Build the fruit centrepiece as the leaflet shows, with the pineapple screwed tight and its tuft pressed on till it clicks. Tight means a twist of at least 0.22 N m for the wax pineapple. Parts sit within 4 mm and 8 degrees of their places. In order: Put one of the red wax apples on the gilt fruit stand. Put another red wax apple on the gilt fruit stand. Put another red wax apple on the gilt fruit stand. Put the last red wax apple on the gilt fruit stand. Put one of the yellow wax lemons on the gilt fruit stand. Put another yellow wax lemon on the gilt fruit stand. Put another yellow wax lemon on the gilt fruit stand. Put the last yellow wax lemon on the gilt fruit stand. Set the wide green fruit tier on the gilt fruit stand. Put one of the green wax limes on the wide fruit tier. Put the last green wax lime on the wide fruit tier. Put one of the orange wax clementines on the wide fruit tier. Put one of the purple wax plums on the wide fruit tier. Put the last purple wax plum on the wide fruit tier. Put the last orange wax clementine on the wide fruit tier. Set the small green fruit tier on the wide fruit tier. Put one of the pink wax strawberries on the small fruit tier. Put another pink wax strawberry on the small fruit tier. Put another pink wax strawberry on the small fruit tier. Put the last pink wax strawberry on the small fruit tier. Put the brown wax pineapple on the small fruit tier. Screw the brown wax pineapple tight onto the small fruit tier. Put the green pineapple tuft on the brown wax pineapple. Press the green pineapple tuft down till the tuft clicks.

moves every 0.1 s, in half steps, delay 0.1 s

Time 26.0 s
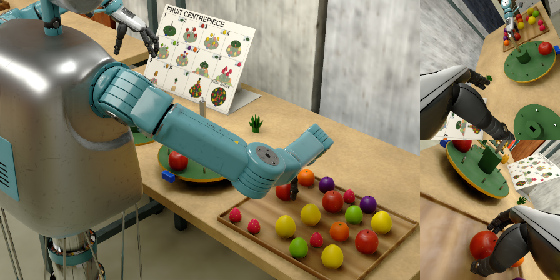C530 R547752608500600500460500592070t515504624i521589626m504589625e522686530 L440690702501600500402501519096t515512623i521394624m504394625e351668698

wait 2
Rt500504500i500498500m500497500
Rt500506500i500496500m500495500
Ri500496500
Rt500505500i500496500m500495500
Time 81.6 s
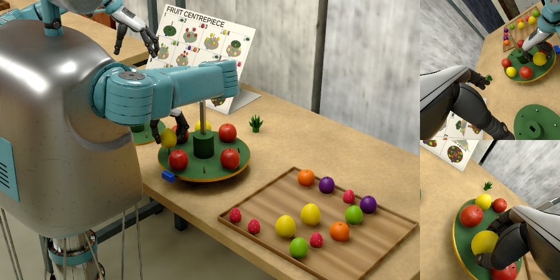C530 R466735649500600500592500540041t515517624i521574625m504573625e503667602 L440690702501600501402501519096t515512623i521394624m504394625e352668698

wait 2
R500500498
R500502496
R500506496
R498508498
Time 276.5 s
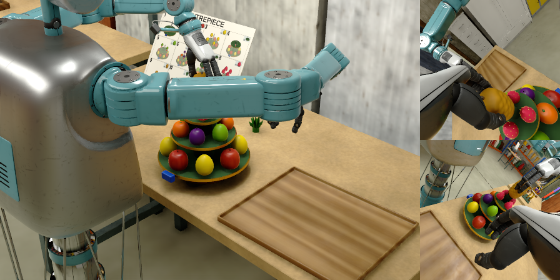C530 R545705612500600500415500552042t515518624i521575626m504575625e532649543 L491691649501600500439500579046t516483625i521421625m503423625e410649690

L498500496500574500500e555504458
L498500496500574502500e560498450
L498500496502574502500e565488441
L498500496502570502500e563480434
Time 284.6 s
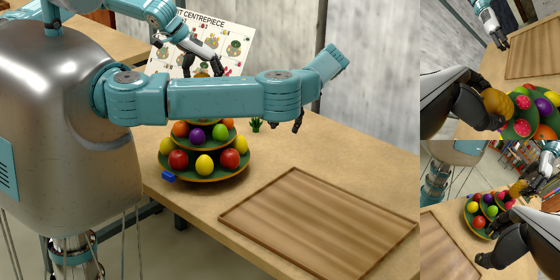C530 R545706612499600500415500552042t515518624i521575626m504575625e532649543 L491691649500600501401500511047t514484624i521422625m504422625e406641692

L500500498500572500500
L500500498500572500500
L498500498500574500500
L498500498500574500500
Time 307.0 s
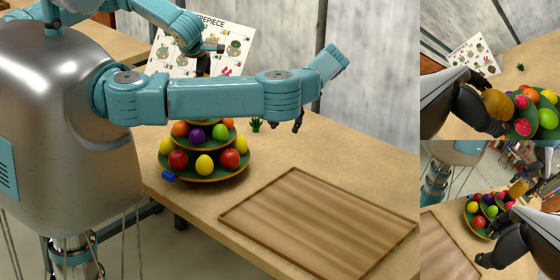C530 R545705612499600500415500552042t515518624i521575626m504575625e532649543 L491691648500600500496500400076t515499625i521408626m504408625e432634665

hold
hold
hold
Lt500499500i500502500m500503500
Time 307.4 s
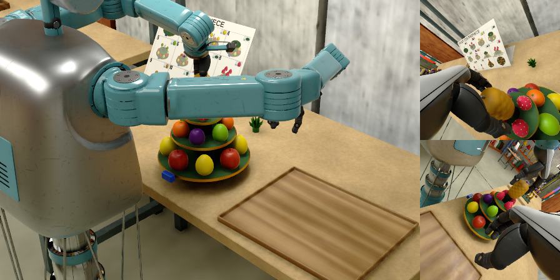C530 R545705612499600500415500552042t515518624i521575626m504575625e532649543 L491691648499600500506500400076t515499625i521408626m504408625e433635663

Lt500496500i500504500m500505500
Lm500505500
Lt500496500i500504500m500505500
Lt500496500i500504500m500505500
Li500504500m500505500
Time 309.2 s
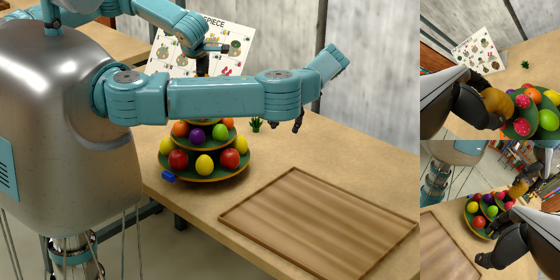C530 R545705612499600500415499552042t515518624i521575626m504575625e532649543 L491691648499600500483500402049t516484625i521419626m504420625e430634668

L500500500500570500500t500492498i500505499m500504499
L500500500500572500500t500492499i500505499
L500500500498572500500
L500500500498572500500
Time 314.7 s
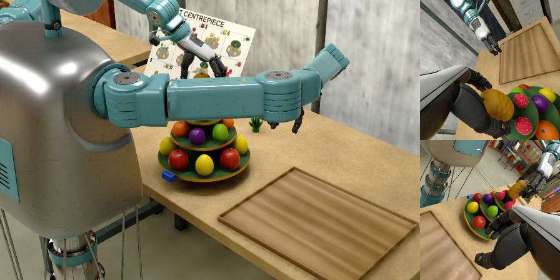C530 R545705612499600500415499552042t515518624i521575626m504575625e532649543 L491691648500600501401500514076t515499624i521408625m504408625e406622686

L502500500498408500500e541482463
L502498500500406500500e550478448
L502498500502406500500e555482440
L500498500502406500500
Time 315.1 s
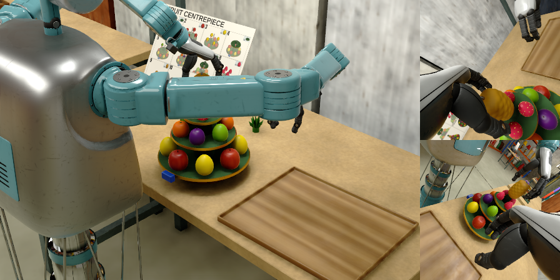C530 R545706612499600500415500552042t515518624i521575626m504575625e532649543 L491691648500600500412499453076t515499624i521408625m504408625e414619679

L500498500500406500500e560522450
L500502498500404500500e561560464
L500502498500408502500e560582470
L500502498500422502500e548576473
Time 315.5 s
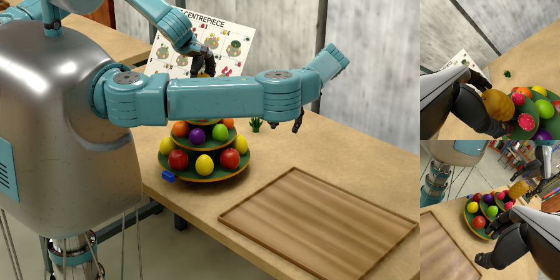C530 R545705612500600500415500552042t515518624i521575626m504575625e532649543 L491691649500600500462500408076t515499624i521408625m504408625e426623668

L498502500500438502500e534560476
L496504500500464500500e519536485
Le509514493
hold
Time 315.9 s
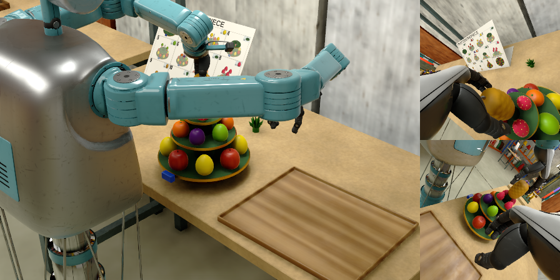C530 R545706612499600500415499552042t515518624i521575626m504575625e532649543 L491691648500600500506500400076t515499624i521408625m504408625e433636664

hold
Lt500496500i500503500m500503500
Lt500494500i500505500m500505500
Lt500494500i500505500m500505500
Lt500494500i500505500m500505500
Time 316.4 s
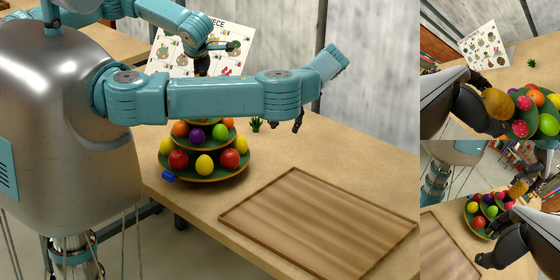C530 R545705612499600500415499552042t515518624i521575626m504575625e532649543 L491691648500600500506500400068t515495624i521411625m504411625e433636664

Lt500495500i500505500m500505500
Lt500495500i500505500m500505500
Lt500495500i500505500m500505500
Li500505500m500505500
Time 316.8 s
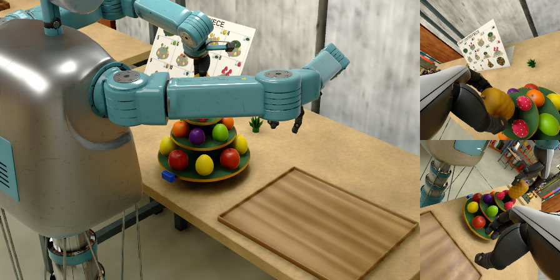C530 R545705612499600500415499552042t515518624i521575626m504575625e532649543 L491691648500600500506500400057t515489624i521417625m504417625e433636664

Lt500496500i500505500m500505500
Lt500496500i501500500m500505500
Lt500496500i500499500m500505500
Lt500501500m500505500
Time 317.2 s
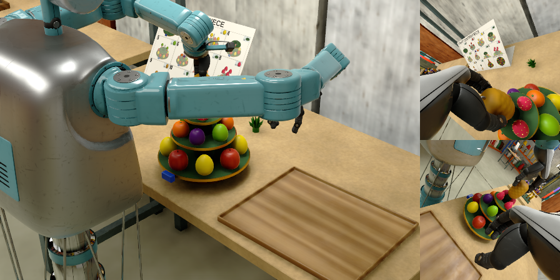C530 R545705612499600500415500552042t515518624i521575626m504575625e532649543 L491691648500600500506500400049t516485624i521418625m504423625e433636664

Lt500499500i500502500m499500500
Lt500495500i500505500m500501500
L500500498500502500500t500492499i500506499m500502499
L500500498500518500500
L500500500500536500500t500493499i500506499m500504499
L500500500500554500500i500507500
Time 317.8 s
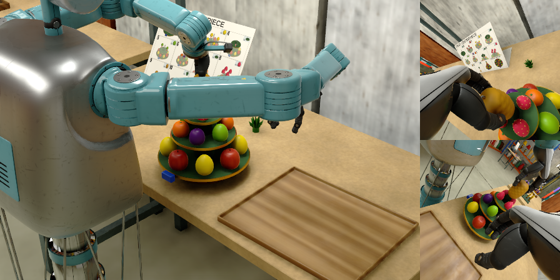C530 R545705612499600500415499552042t515518624i521575626m504575625e532649543 L491691648500600500497500400047t516483624i521419625m504423625e432635665

L500500500500566500500
L500500500500570500500
L500500500500572500500e458508551
L502500498500572500500e456516551
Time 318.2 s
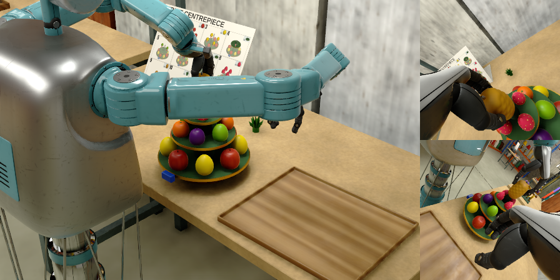C530 R545705612499600500415499552042t515518624i521575626m504575625e532649543 L491691649500600501446500416047t516484624i521420625m504424625e424634676

L500500498500572500500
L500500498500572500500
L500500498498572500500
L500500498498572500500
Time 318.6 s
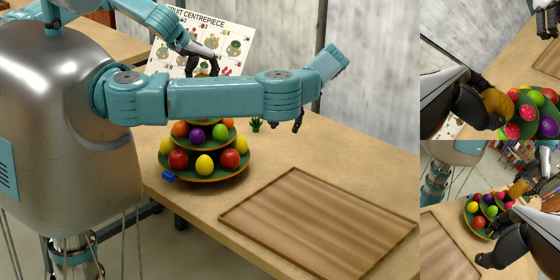C530 R545705612499600500415500552042t515518624i521575626m504575625e532649543 L491691649500600501414500449047t515484624i521420625m504423625e416637684

L500500498500572500500
L500500498500572500500
L500500498500572500500e473512518
L500500500500572500500
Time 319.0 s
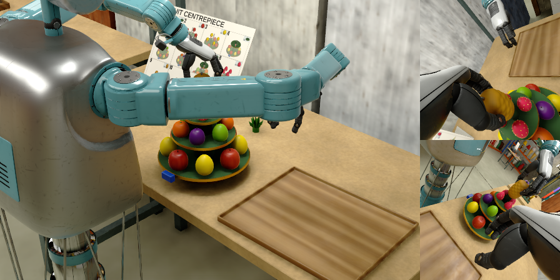C530 R545705612499600500415499552042t515518624i521575626m504575625e532649543 L491691649500600501400500505047t514484624i521421625m504424625e407641691

L500500500500572500500
L500500498500572500500
L500500498500574500500
L500500498500574500500
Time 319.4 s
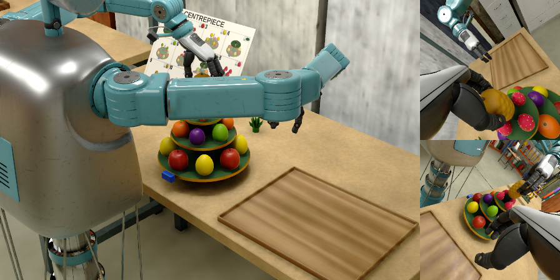C530 R545705612499600500415500552042t515518624i521575626m504575625e532649543 L491691649500600500413500549047t515485624i521421625m504424625e406645692

L500500498500574500500t502491499i499504499
L500500498502574500500e542518473
L500500498502574500500e549504465
L500500496500572500500e555498458
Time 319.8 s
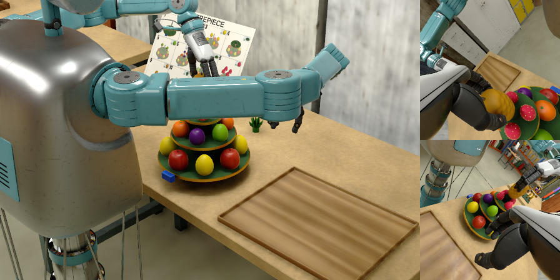C530 R545705612500600500415500552042t515518624i521575626m504575625e532649543 L491691649501600500455500589047t516485624i521422625m504424625e415651687

L500500496500572502500e560498450
L500500496502574500500t499491499i500503500m501501500e564496443
L500500496502572500500e563486434
L498500496502562500500e553474438
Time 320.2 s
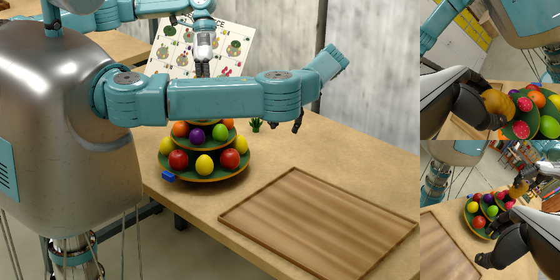C530 R545705612499600500415500552042t515518624i521575626m504575625e532649543 L491691649501600499506501600047t517485624i521422625m504425625e427650675

L498500496502548500500e542476445
L498500496502528502500t498491499i500502500
hold
hold
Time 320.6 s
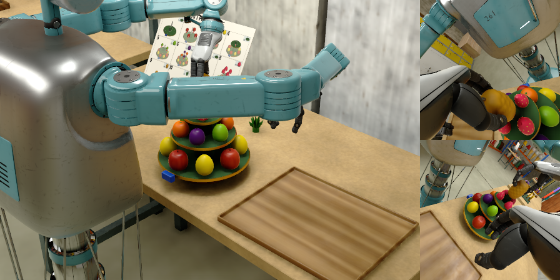C530 R545706612499600500415500552042t515518624i521575626m504575625e532649543 L491691648501600498528501596047t517486624i521422625m505425625e432647668

hold
L500500498t499495500i500501500
Lt501500500i500499500m500501500
Lt500501500m500499500
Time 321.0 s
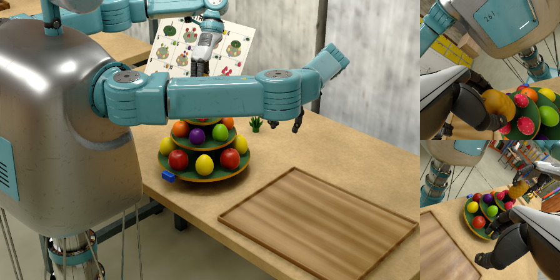C530 R545705612499600500415500552042t515518624i521575626m504575625e532649543 L491691648501600499528501596048t516486624i521422625m505425625e432647668

Lt500501500i500498500m500498500
Lt500501500i500497500m500496500
L498502500502500500500t500502500i500496500m500496500
Lt499508500i500492500m500489500
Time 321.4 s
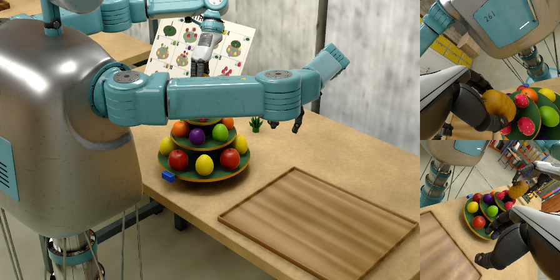C530 R545705612499600500415500552042t515518624i521575626m504575625e532649543 L491691648500600499528501596053t517489624i521420625m505422625e432647667

Lt498513499i500489500m500486500
Lt498510500
Lt499504500
Li500498500
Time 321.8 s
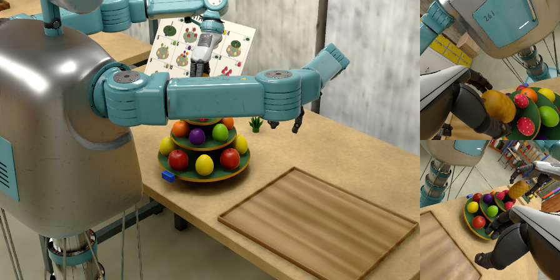C530 R545705612499600500415499552042t515518624i521575626m504575625e532649543 L491691648500600500528500596076t515500624i521409625m505409625e432647668

Lt500498500
L502500500500488500500
L502500500500466500500
L500500502500442500500
L498500502500422500500e430498577
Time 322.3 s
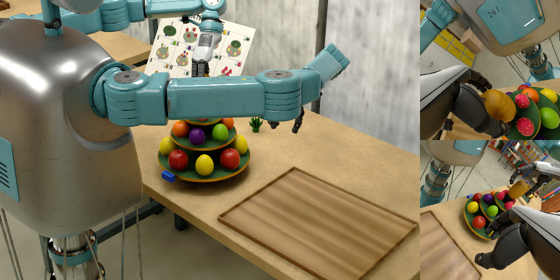C530 R545705612499600500415499552042t515518624i521575626m504575625e532649543 L491691648500600500517500598075t515499624i521408625m505408625e430648671

L498500500500410500500e422488574
L498500500498406500500e423480565
L498498500498406498500e432468549
L500498500498406498500e441452534
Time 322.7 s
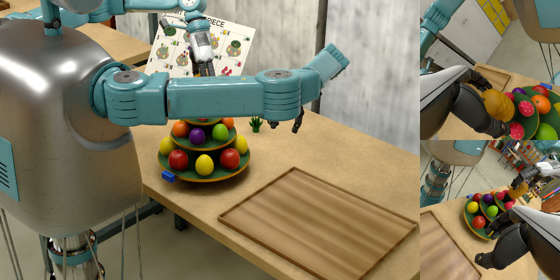C530 R545706612499600500415499552042t515518624i521575626m504575625e532649543 L491692648500600501450499586075t515499624i521408625m505408625e412644688

L500496498498410498500e457432515
L500500498498416500500e474418496
L500498500500420500500e490410479
L498502500500424500500e502428472
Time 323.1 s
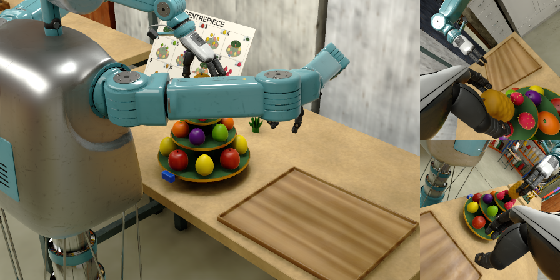C530 R545705612499600500415499552042t515518624i521575626m504575625e532649543 L491691648500600501408500539075t515499624i521408625m505408625e406627688

L500500500498424500500e509466481
L500500498498420500500e521488482
L502500500500412500500
L502500500502406498500
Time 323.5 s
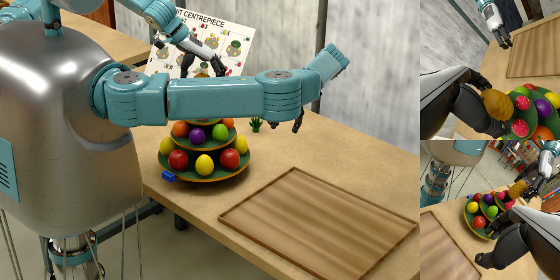C530 R545705612499600500415500552042t515518624i521575626m504575625e532649543 L491691648499600500400499491075t515499624i521408625m505408625e408623685

L502498498500404498500
L500498500500406500500e559486438
L500500500500406502500e561504440
L500500500502406500500e561542456
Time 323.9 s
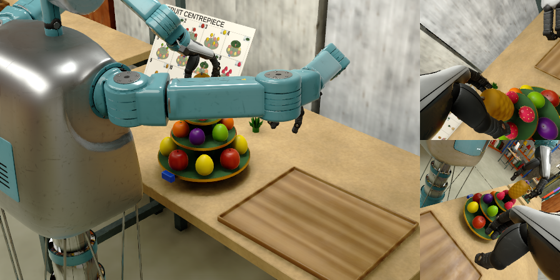C530 R545705612499600500415500552042t515518624i521575626m504575625e532649543 L491691648500600500428500431075t515499624i521408625m505408625e418619675

L500502498500406500500e560576468
L500502500500414502500e552580470
L498502500500430502500e541556467
L498502498500454502500e524524472
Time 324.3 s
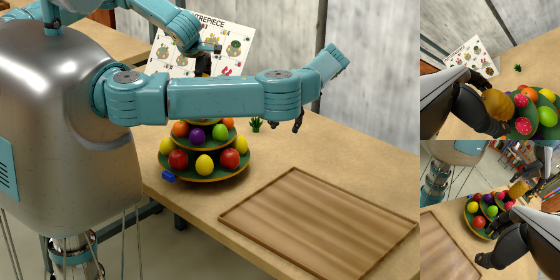C530 R545705612499600500415500552042t515518624i521575626m504575625e532648543 L491691649500600500492500400075t515499624i521408625m505408625e432634665

hold
hold
L500498500500500500500
L500500500t500499500m499501500
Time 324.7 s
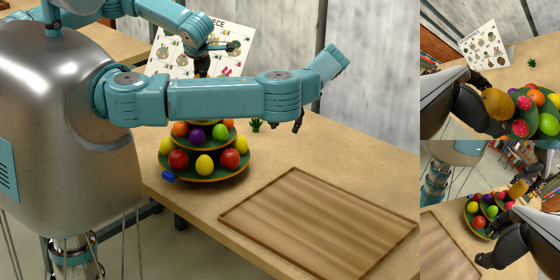C530 R545705612499600500415500552042t515518624i521575626m504575625e532649543 L491691648499600500506500400075t515499624i521408625m505408625e433634663

Lt500495500i500505500m499505500
hold
Lt500495500i500505500m500505500
Lt500495500i500505500m500505500
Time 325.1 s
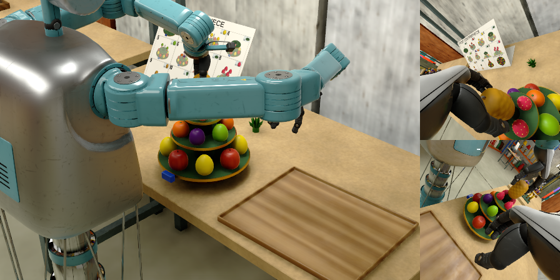C530 R545705612499600500415499552042t515518624i521575626m504575625e532649543 L491691648499600500506500400067t515495624i521412625m504412625e433634663

Lt500495500i500505500m500505500
Lt500495500i500505500m500505500
Lt500495500i500505500m500505500
Lt500496500i500505500m500505500
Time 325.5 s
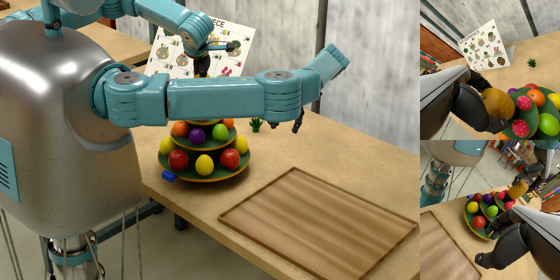C530 R545705612499600500415499552042t515518624i521575626m504575625e532649543 L491691648499600500506500400055t515489624i521418625m504418625e433634663

Lt500496500i500505500m500505500
Lt500496500i500499500m500505500
Lt500496500i500499500m500505500
Lt500496500m500499500
Lt500496500
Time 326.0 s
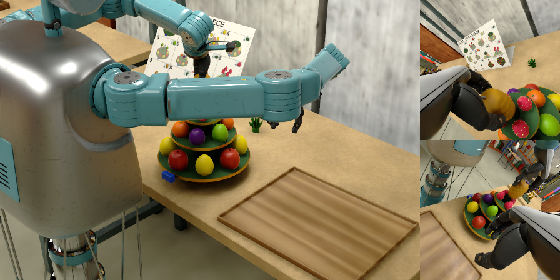C530 R545705612499600500415500552042t515518624i521575626m504575625e532649543 L491691649499600500506500400048t515484624i521419625m504422626e433634663

Lt500498500i500502500m500502499
Lt500495499i500505499m501505499
Lt500494499i500506499m501506499
L500500500500512500500
L500500498500528500500i500505500m500505499
L500500498500546500500
